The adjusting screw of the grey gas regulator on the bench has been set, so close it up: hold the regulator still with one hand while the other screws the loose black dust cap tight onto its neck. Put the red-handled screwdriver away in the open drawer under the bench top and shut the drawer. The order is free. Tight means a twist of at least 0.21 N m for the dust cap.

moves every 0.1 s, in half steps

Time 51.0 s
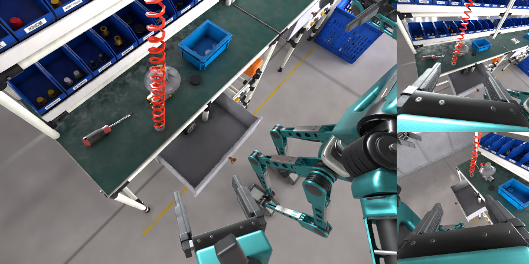C566 R596600380424552460455504589094e662631439 L508596266475545586596503527094e588602208

hold
R500504500 L500504500
R500516500e500516500 L500516500e500516500
R500532500e500532500 L500532500e500534500
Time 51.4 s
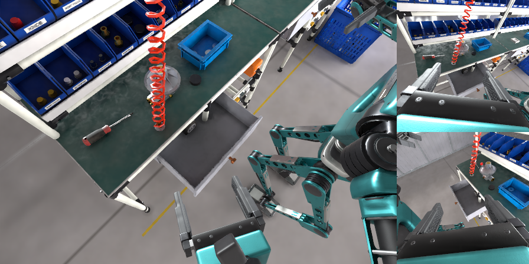C566 R596603380424552460455504589094e663632439 L508599266475545585596503527094e588603208

R500544500e503544500 L500546500e503542500
R500550500e507548497 L500550500e503542500
R500544500e504544498 L500544500e503540500
R500534500e499534502 L500534500e500536500
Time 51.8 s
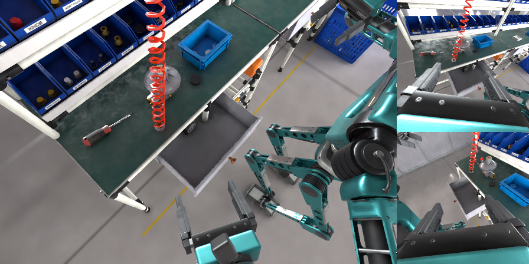C566 R596612380424551460455504589094e663642438 L508608266475545586596503527094e589613208

R500538500e499538502 L500538500e500538500
R500544500e500542500 L500542500e500542500
R500542500e500542500 L500542500e500542500
R500536500e497538500 L500536500e497540500
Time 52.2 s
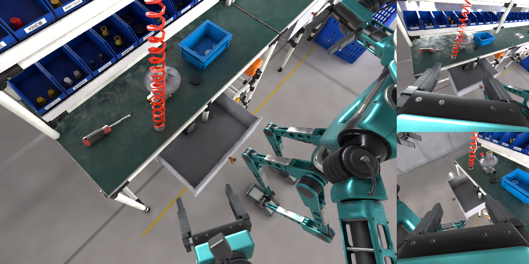C566 R596621380424552460455504589094e663651438 L508617266475545586596503527094e589622208

R500526500e491528503 L500526500e494536501
hold
hold
hold
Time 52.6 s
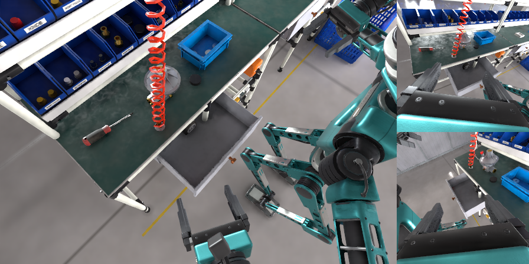C566 R596624380424552460455504589094e662655439 L508620266475545586596503527094e588626208

hold
hold
L480518511500496500500
L458538525498492499500
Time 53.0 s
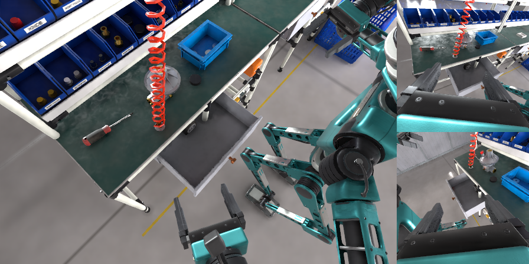C566 R596624380424552460455504589094e662655439 L505623268473545585596503529094e587626208

L440554536500490497500
L427564544500486497500
L418568550498482499500
L415570555497478498500
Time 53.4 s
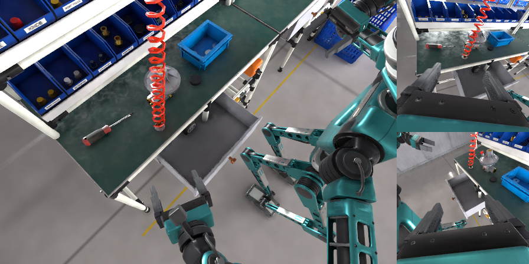C566 R596624380424552460455504589094e662655439 L491635277466547582593501538094e578626210

L413568559497476498500
L410566559498472496500
L410562559498468496500
L412558560497464498500
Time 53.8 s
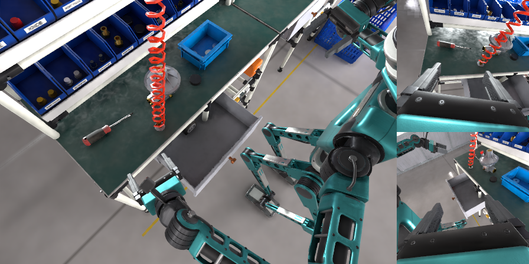C566 R596624380424552460455504589094e662655439 L469652291450550570581499558094e563624216

L419550560497464498500e426506543
L426544558498466496500e427518549
L428538554498466496500
L432536552496464495500
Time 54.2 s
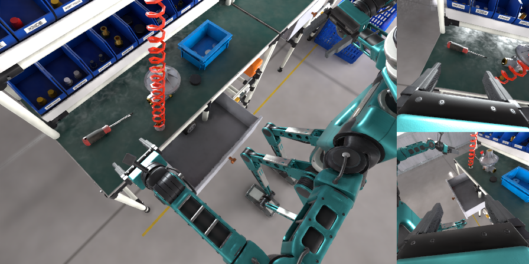C566 R596624380424552460455504589094e662655439 L452662304436554555564498577094e547627226

L433532551496462495500
L426530558496454495500
L418532565496448495500
L423528565496448495500
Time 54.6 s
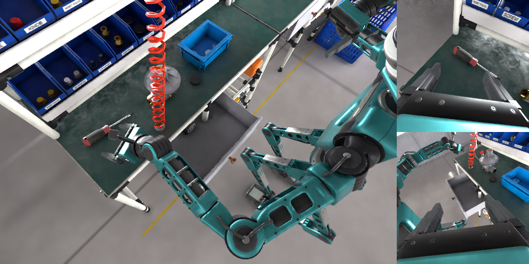C566 R596624380424552460455504589094e662655439 L436669317424559529535499594094e532641246

L433522558496450495500
L449514545498460496500
L464510534497472498500
L480504518498482499500
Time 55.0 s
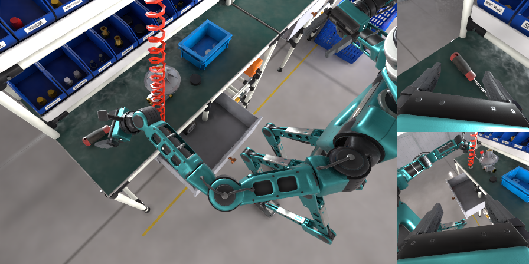C566 R596624380424552460455504589094e662655439 L426673327422562508510500600094e523646271

hold
hold
hold
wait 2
L500500497
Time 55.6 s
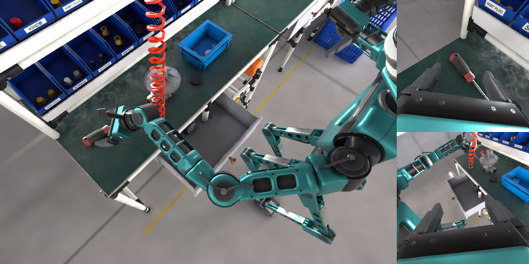C566 R596624380424552460455504589094e662655439 L426672327421562506508500600094e523646274

hold
hold
hold
L488514504500494500500
L473528508500488500500
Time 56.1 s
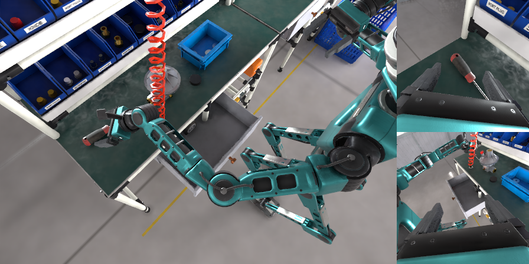C566 R596624380424552460455504589094e662655439 L425673327421562506507500600094e523646276

L468536512500486500500
L469536510500486500500
L475532507500490500500e503492556
L483526503e498490538
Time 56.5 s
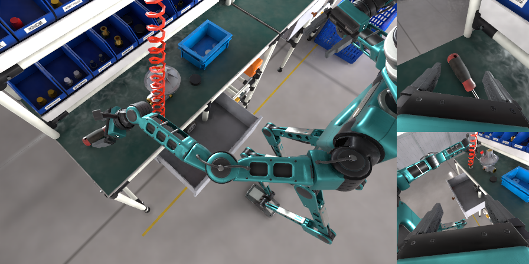C566 R596624380424552460455504589094e662655439 L418681329422562498497500600094e523646290

L487524501499498502500e503496531
L489524502
L494516501
L498504499
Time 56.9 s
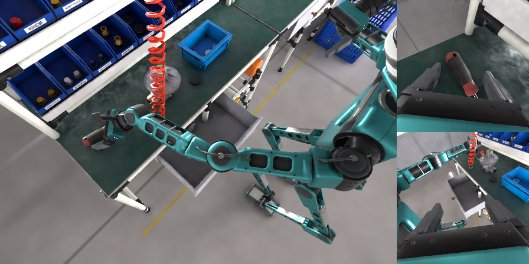C566 R596624380424552460455504589094e662655439 L416686329421562496495500600094e523646296

hold
L500500500500498500460
L500500500500498500460
L500500500500500500460
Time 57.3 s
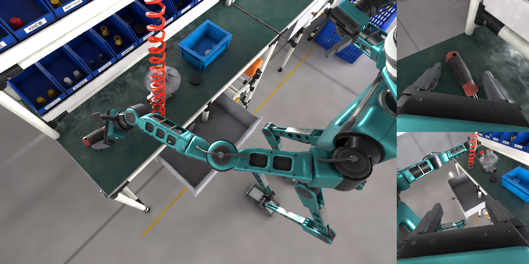C566 R596624380424552460455504589094e662655439 L416686329421562496495500600092e523646296

L500500500500500500460
L500500500500500500460
L500500500500500500460
L500500497500500500460
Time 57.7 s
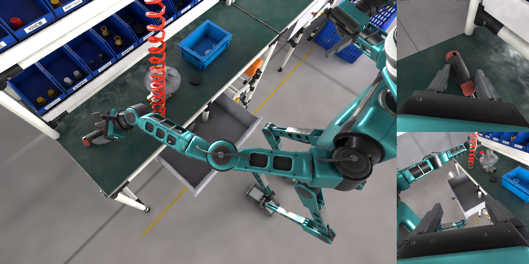C566 R596624380424552460455504589094e662655439 L416686329421561496495500600052e523646296

L500502497500500500460
L500502500500500500460
L500502500500500500466
hold
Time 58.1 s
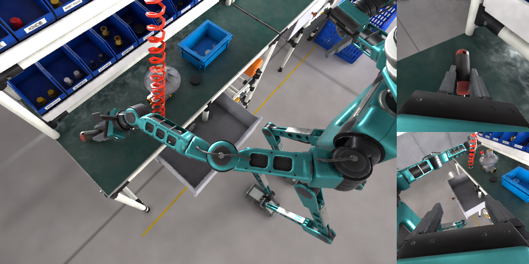C566 R596624380424552460455504589094e662655439 L416686329421561496495500600031e523646296

hold
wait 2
L507478493
L520454482
L537434468498496496500
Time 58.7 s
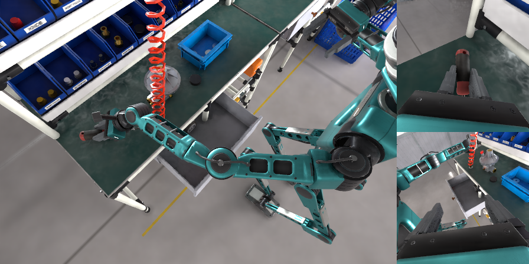C566 R596624380424552460455504589094e662655439 L417683328421561496495500600031e522645288

L555428456496492492500
L572432446495486487500
R500504497501498498460 L585442437493482483500
R493518485500492493460 L595452437490478483500
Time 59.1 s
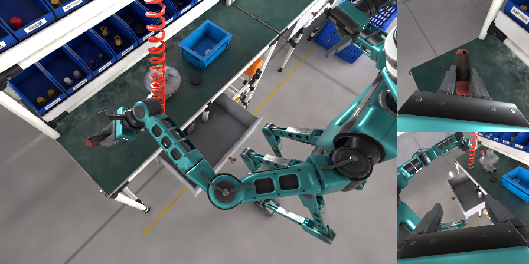C566 R596624380425552459455504589094e662655439 L431668317426566488487504599031e523641270

R485536470498484486460 L602462445493476485500
R478558455498478479460 L609480459497474491500
R475578446499474477460 L614498473501470498500
R473596444500478478460 L613518491504468508500
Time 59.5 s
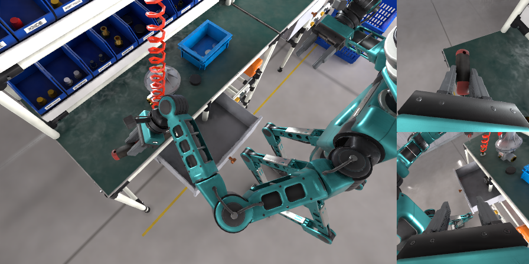C566 R591637371440561448442513581054e655660436 L457662306436571471468509594031e526639258

R473606447501486484460 L612534507506470512500e505510489
R476610451502492490460 L608546517508470513500e500504500
R479610456503496495463 L600550521509470516500e493496517
R482602466506500499500 L585552525505474513500e487482530
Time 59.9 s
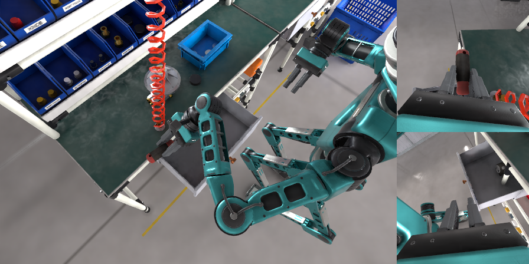C566 R585661360451567444437517576018e654672428 L480672309435565461447499585031e526640258

R487590474504504501500 L572552523503480509500e483466545
R486588475503506502500 L566556521503480507500e482458553
R484600474505510506500 L566572524499478502500e482474571
R485612472507512507500 L564588527497476498500e485494587
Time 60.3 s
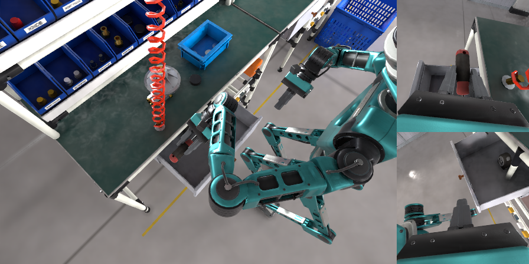C566 R582682354447568449440513579000e660683421 L496685315439562451435495576031e522633270

R485616472508514510500 L552600524495480497500e493516588
R486616475508516510500 L538606519495486497500e500540573
R488610479508516510500 L522612513498490496500e505554555
R488596482508514510500 L513610506500496497500
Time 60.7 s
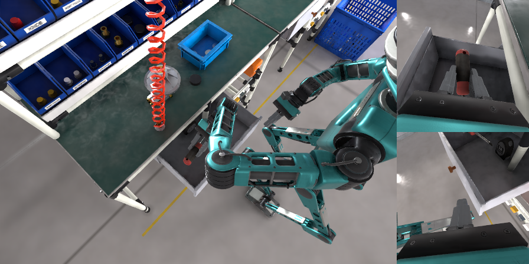C566 R579707348438566459448505585000e671694410 L504709319447561441426500567031e522641287

R492574487506512509500 L505596503
R496550492503508507500 L503578502
R497524498 L502554501
L500538500
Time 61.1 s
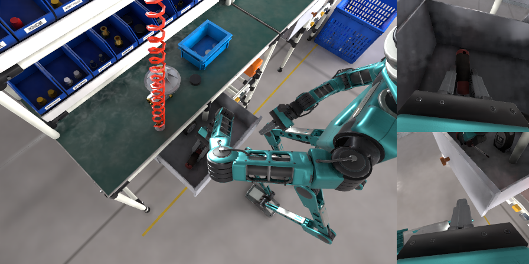C566 R578719345432564464453500588000e676698404 L505725319447561441425500567031e524651292

R500500500 L500528500
L500520500
L500510500
hold
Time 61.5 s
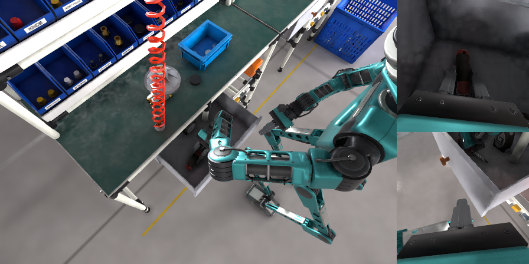C566 R577719345432564464453500588000e676698404 L505731319447562441426500567031e525653293

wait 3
L500500503
hold
hold
L500500500500500500519
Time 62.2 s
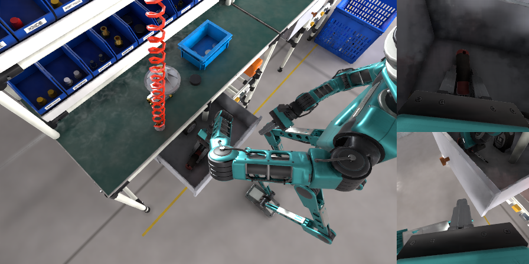C566 R577719345432564464453500588000e676698404 L505731320447562441426500567031e525653293

hold
hold
hold
hold
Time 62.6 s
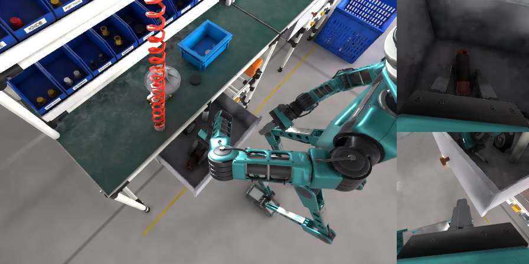C566 R577719345432564464453500588000e676698404 L505731320447561441426500567050e525653293

hold
hold
L500480500
L500454500
L499424502
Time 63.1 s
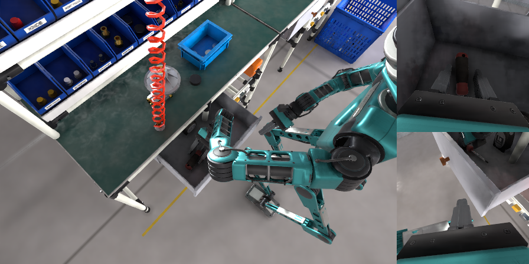C566 R577719345432564464453500588000e676698404 L505726320447562442426500567050e524651292

L500402500e485442480
L498388506500504500500e486434478
L499384516501510498500e490434479
R490498510 L500386532504520498500e494424491
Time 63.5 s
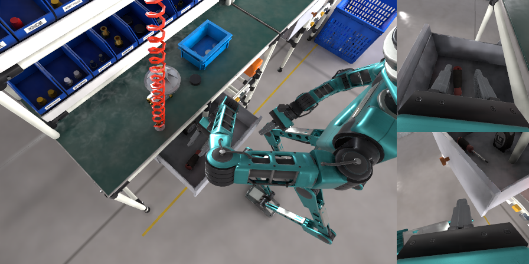C566 R578719345432564464453500588000e676698404 L505706321446562444428499569050e521637287

R477500523 L501390547507530500500e500408503
R467500530500502503500 L499396560507538500500e505416503
R464500531499504504500 L496400568507542500516e507436497
R453500540496508512500 L486404576507538500500e511432508
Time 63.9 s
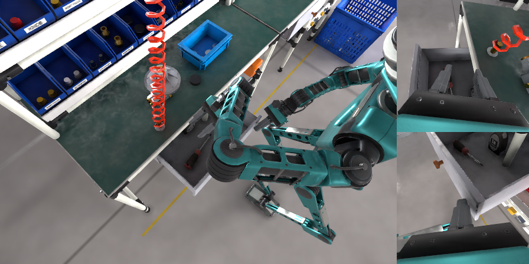C566 R571719351431563465454500589000e672697406 L505679334433565465451495587053e522619286

R438500554493512520500 L474412582503532502500e514436522
R427500563490514525500 L462418586498526503500e514452532
R420500569489516526500 L454426587498522503500e514466539
R424500567490516525500 L448432588497518505500e516472550
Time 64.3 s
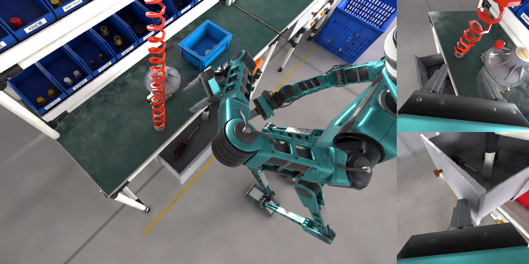C566 R556719364418548468463499593000e670696408 L497660353426564481470494595066e525608293

R430500561493516524500 L444436588493514507500
R441500554493514520500 L442442584493512507500
R452500544495510514500 L443450578493510507500
R462500534497506508500e477498498 L454462563494506508500
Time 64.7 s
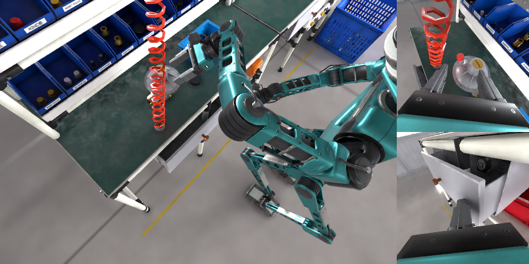C566 R543719375409533473472500596000e664695408 L485647371422560484479499598066e529605307

R472500527498504503500 L467474548497504505500
R478500521 L479486527498502503500
R478500521 L491496509
R484500516
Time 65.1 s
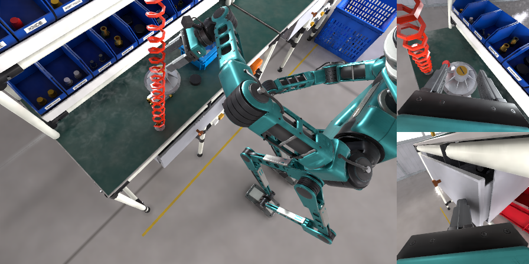C566 R537719380409531474473500596000e659693409 L480643378420557484481501598066e532605314

hold
hold
hold
hold
R499502502
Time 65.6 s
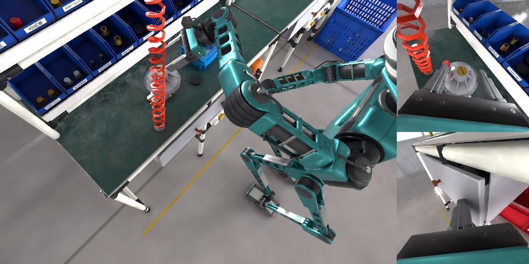C566 R536719381409531474473500596000e658692410 L480643378420557484481500598066e532605314

R497502505
R493502507
R491502509
R491502509
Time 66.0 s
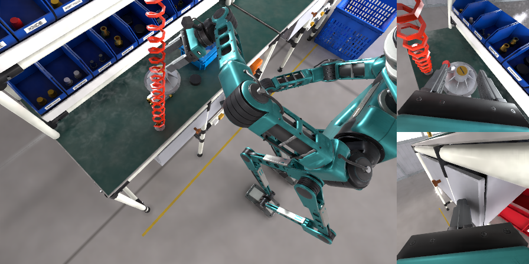C566 R535719382409531474473500596000e657691411 L480643378420557484481500598066e532605314

R491502509
R488502511
R500500500500500500500
hold
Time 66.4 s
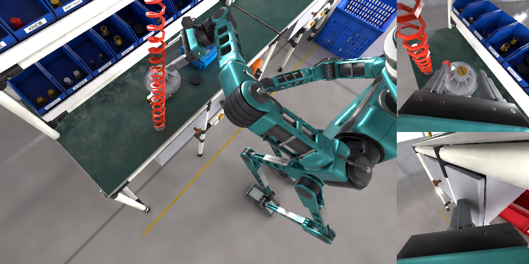C566 R535719382409531474472500596000e656690412 L480643378420557484481500598066e532605314

hold
hold
hold
hold
R520496489500502500540 L488520496500500500493
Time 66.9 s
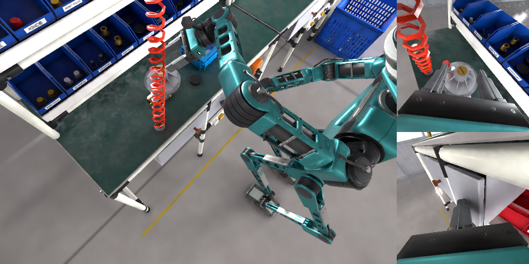C566 R535719382409531474473500596000e656691412 L480643378420557484481500598066e532605314

R541488480500502500540 L476540493
R558470477501500498540 L473544493
R561444479502498497540 L478534497
R548420490502498494540 L481530496
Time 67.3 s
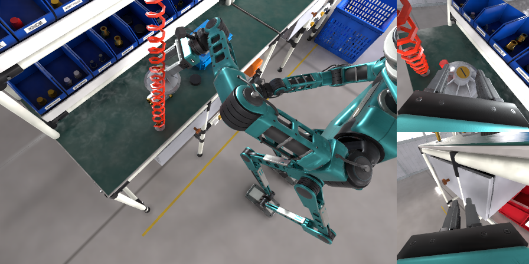C566 R546712378409533474473500596021e668696407 L475652377420557484480500598059e530610314

R532404503502500494540e513484524 L483526496500502500460
R520404509502498494532e496476534 L490518498500502500460
R515414510502498494500e486476534 L498502499500502500460
R513434506502498494500 L508486496500508500460
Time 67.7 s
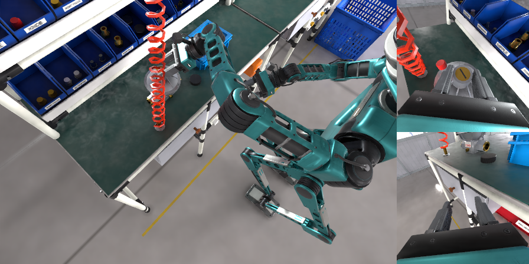C566 R552694379411537474472500596052e669692413 L472655376419557485481500598044e529611313

R508452506 L516470494500516500490
R504474501 L531464490500532500490
R502490501500500500500 L546474486502546501490
L557486471502548501500
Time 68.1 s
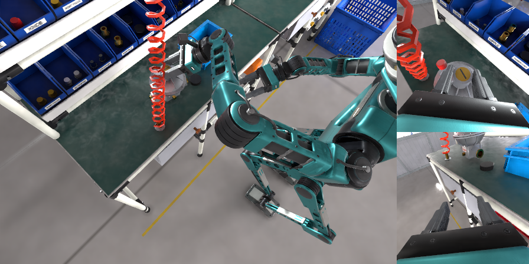C566 R553685380412539474472500596062e667690416 L479651374419558504505500600043e526607299

L558490462499546502500
L552494461499536502500e497494413
L538502466502524501500
L522508479502512501500
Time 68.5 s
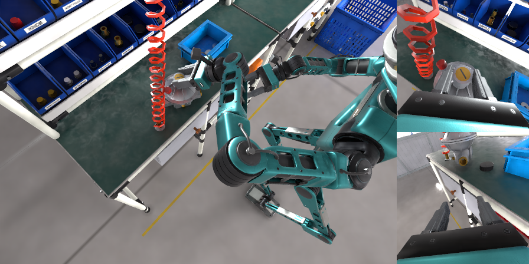C566 R553685380412539474472500596062e667690416 L490652366423558527532500595043e525607279

L511514491499504502500
L504514498
L503510500
hold
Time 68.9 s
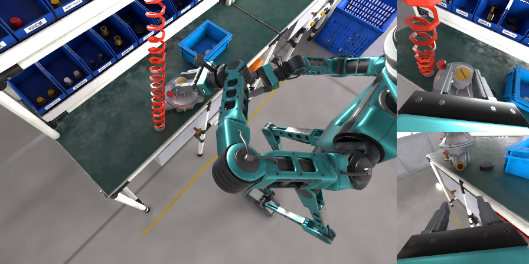C566 R553685380412539474472500596062e667690416 L491655365423557528534500594043e525608278

L500506500
L498506499501500498500
hold
L500496500500500500500
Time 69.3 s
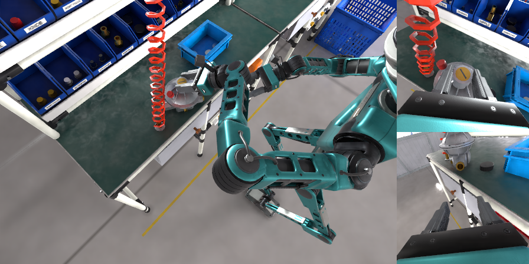C566 R553685380412539474472500596062e667690416 L491655364423557528534500594043e524608278

hold
hold
hold
L503496500
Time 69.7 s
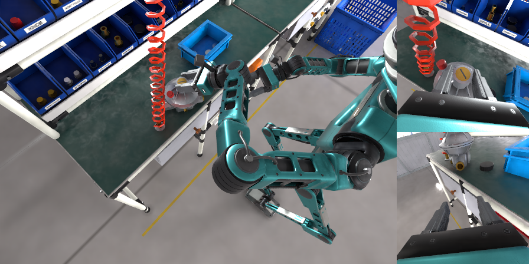C566 R553685380412539474472500596062e667690416 L491655365423557528534500594043e525608278

hold
L500496500500500500500
L500496500
hold
hold
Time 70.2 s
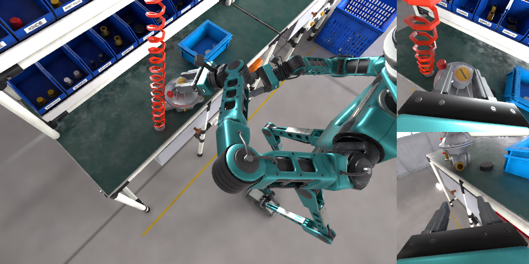C566 R553685380412539474472500596062e667690416 L491655364423558528534500594043e525608278

L500500500500500500517
hold
hold
hold
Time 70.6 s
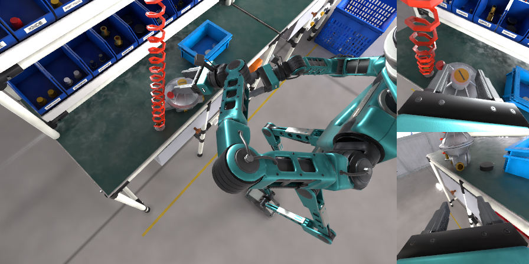C566 R553685380412539474472500596062e667690416 L491654365423557528534500594058e525608278

hold
hold
L506492499
L517474497
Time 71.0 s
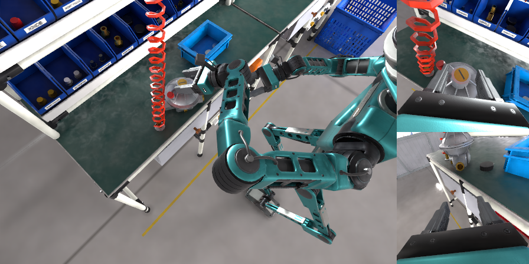C566 R553685380412539474472500596062e667690416 L492653364423558528534500594060e525608278

L538470505
L568486521501496498500
L593510538500494497500e508478576
L600530548498494499500e510484597
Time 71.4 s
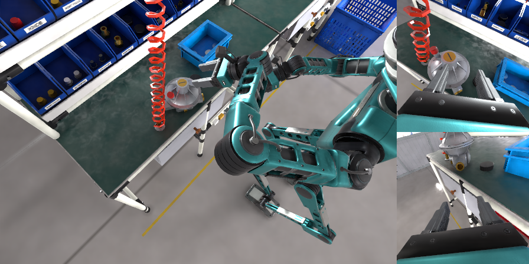C566 R553685380412539474472500596062e667690416 L509652370423558526532500595060e526604286

L583548556498494499503e513502607
L551570567498496496500e513524604
L510578570499498494500e509538582
L469572561501502496500
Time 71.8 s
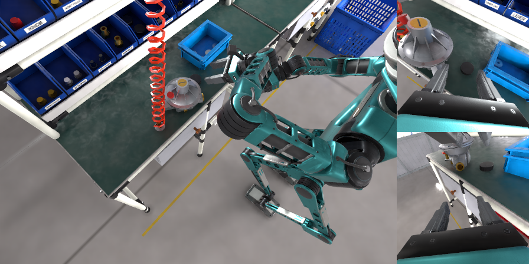C566 R553685380412539474472500596062e667690416 L517667385424561523529500596063e528608308

L448560547500504497500
L448544532
L465526519500504500500
L483510507
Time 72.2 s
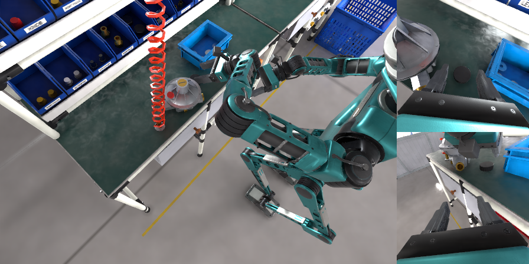C566 R553685380412539474472500596062e667690416 L508675391425561524531500595063e528615312

hold
hold
hold
L495514504501506498494
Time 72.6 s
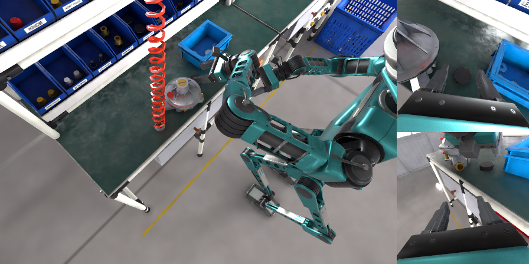C566 R553685380412539474472500596062e667690416 L507675391425561524531500595063e528616312

L490528508501510498500
L487532505498510499500
L489528505500510500500
L489524505500506500500
